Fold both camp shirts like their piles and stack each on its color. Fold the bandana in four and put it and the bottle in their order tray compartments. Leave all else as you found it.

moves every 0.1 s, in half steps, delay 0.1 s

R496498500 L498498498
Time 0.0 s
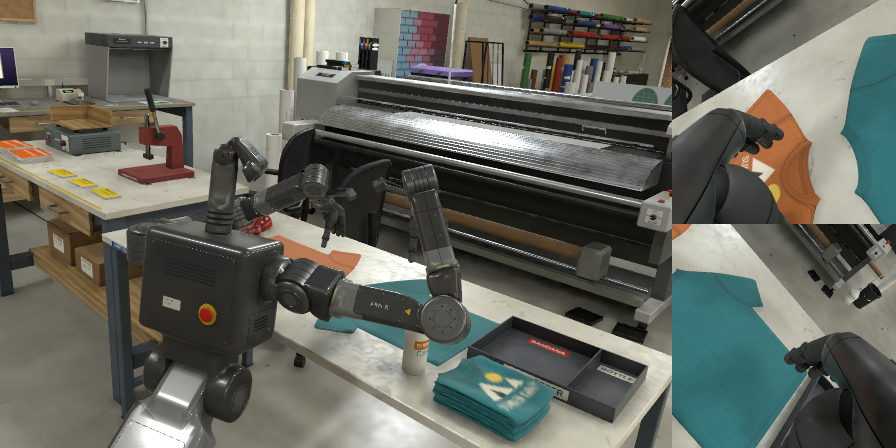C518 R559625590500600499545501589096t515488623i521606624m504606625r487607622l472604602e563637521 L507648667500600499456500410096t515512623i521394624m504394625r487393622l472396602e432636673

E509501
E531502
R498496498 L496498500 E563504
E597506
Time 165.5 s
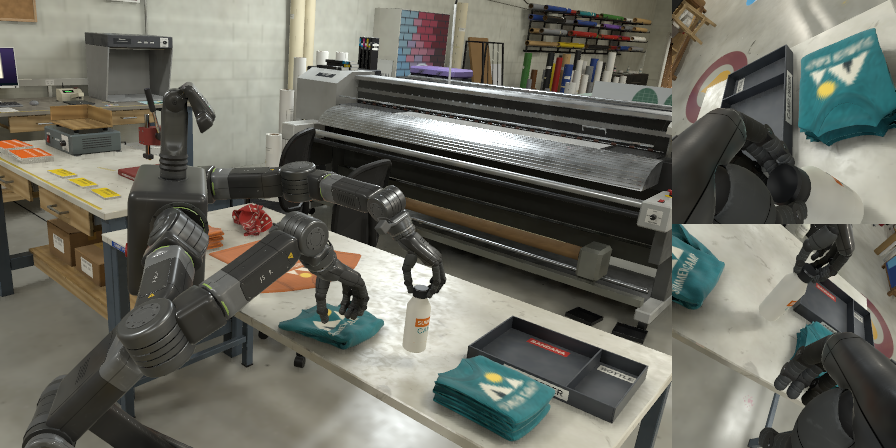C518 R508636521500600499575500566036t515521624i521572625m504572625r487572621l472575609e435619460 L559643578500600499405500532030t515476624i521431625m503431625r488437622l472435609e481598644

L511480592500496502500
L511490590500494502500
L508494586500492500500e496492558
L508496588502488500500
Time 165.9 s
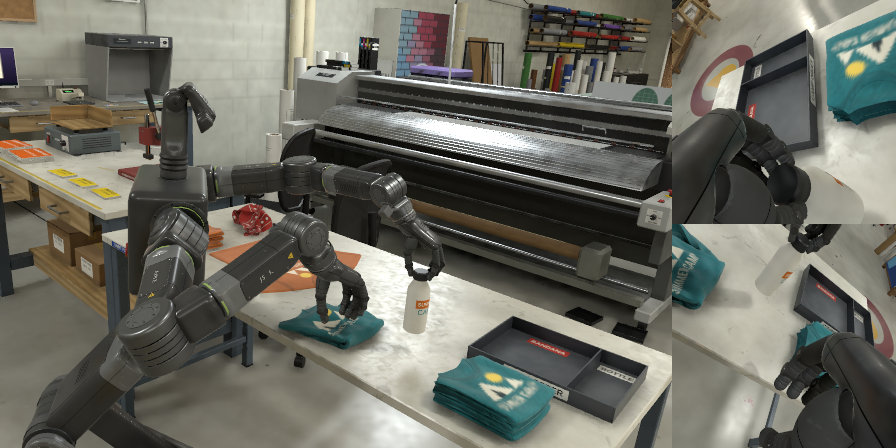C518 R508636521500600499575500566036t515521624i521572625m504572625r487572621l472575609e435619460 L562641595499600499404500529030t515476624i521431625m503431625r488437622l472435609e481597658

L508496588502486500500
L509500590500486500500
L511500590500488500500
L510502594500486500500
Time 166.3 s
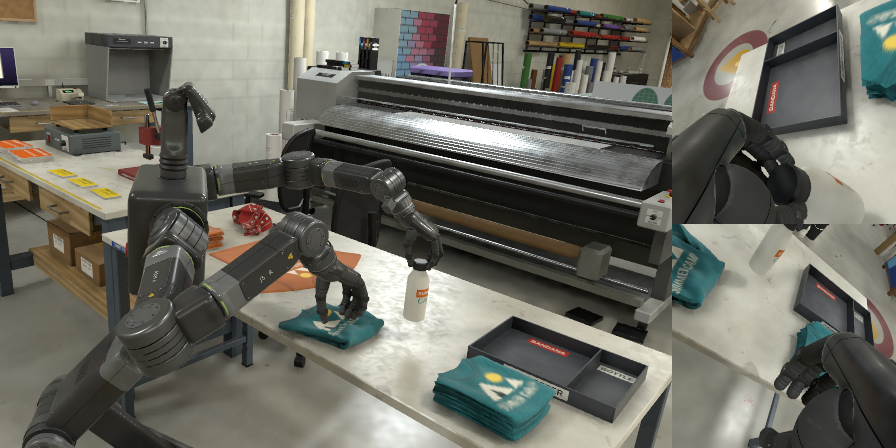C518 R508636521500600499575500566036t515521624i521572625m504572625r487572621l472575609e435619460 L564641612500600499402500521030t515476624i521431625m503431625r488437622l472435609e479597668

L508502594500486500500e488498548
L508502594500486500500e486498546
L506498593500486500500e484498546
L507496592500486500500e485500540
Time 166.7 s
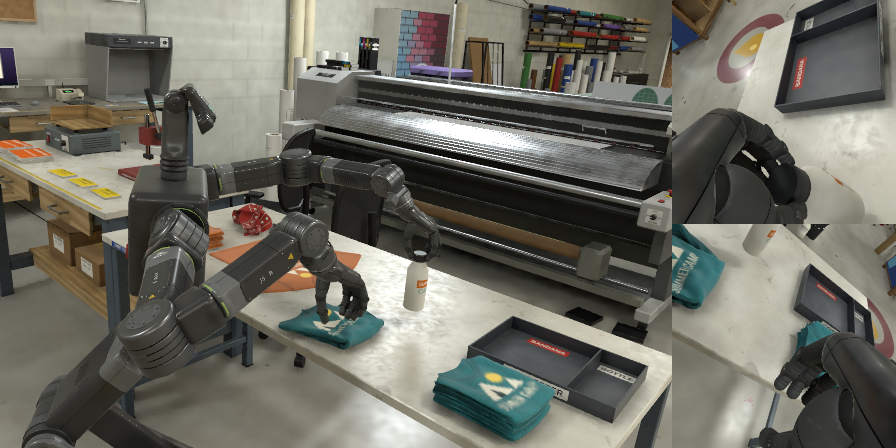C518 R508636521500600499575500566036t515521624i521572625m504572625r487572621l472575609e435619460 L566642630499600499401500511030t515476624i521431625m503431625r488437622l472435609e476597678

L507500592500488500500e483502539
L506498593500488500500t501476493m501510496
L506500595500486500500
L503498593500486500500
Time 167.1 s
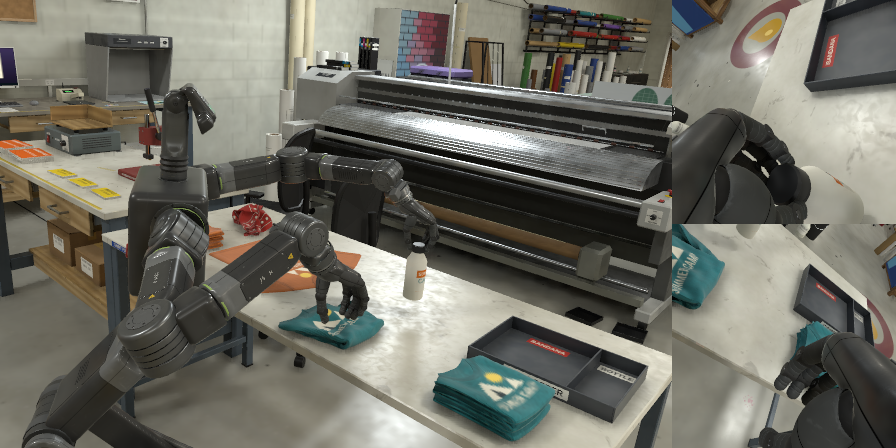C518 R508636521500600499575500566036t515521624i521572625m504572625r487572621l472575609e435620460 L567642647499600499400500503030t515476624i521431625m504431625r488437622l472435609e473598685

L503498591500486500500
L503498589500486500500
L503500589500486500500
L503502589500486500500e485500521
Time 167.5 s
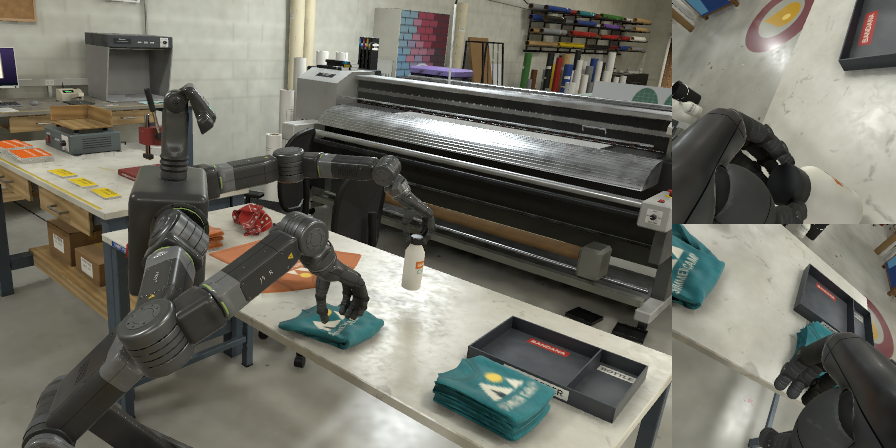C518 R508636521500600499575500566036t515521624i521572625m504572625r487572621l472575609e435620460 L568643664499600499400499493030t515476624i521431625m504431625r488437622l472435609e470599691

L503502589500486500500
L504502587500486498500
L505504583500486500500
L508502577502488500500
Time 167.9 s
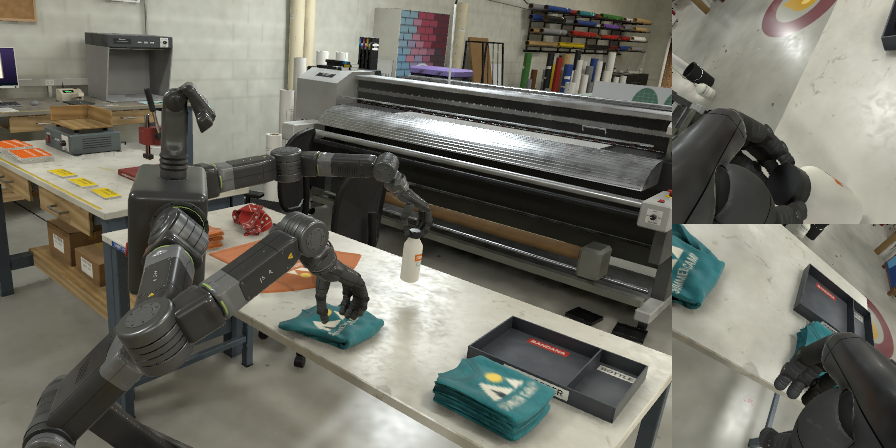C518 R508636521500600499575500566036t515521624i521572625m504572625r487572621l472575609e435619460 L569644681500600498401500484030t514476624i521431625m504431625r488437622l472435609e468600694

L506502575500488500500
L505504573500486498500
L501506570500486498500
L502508566502490500500
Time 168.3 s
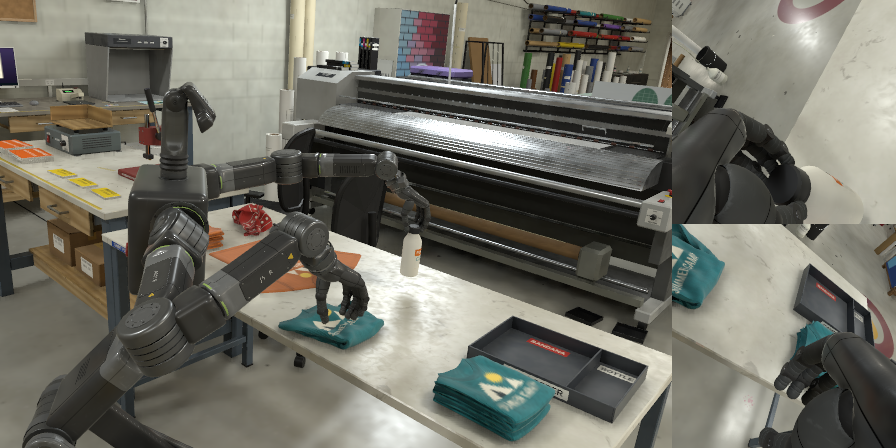C518 R508636521500600499575500566036t515521624i521572625m504572625r487572621l472575609e435619460 L571645694500600499403500476030t514476624i521431625m504431625r488437622l472435609e469602694

L502526558500494500500
L504542550
L502548537
L500534527
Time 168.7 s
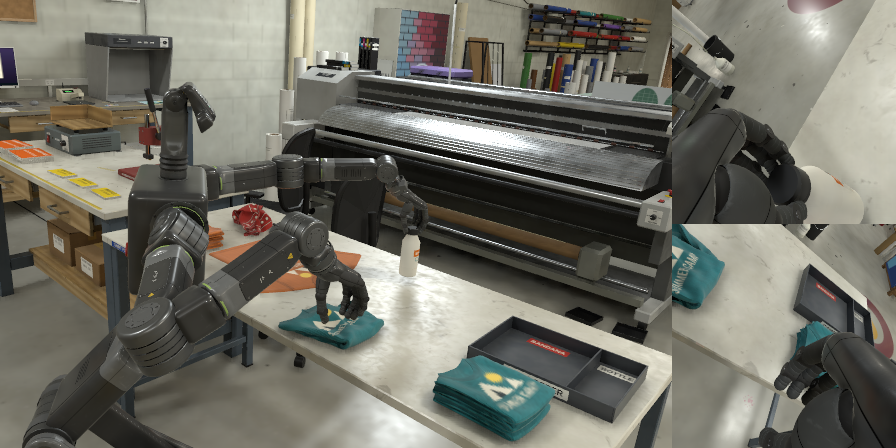C518 R508636521500600499575500566036t515521624i521572625m504572625r487572621l472575609e435619460 L572652704500600498404499473030t514476624i521431625m504431625r488437622l472435609e470606692

L499518514
hold
hold
hold
L498498502
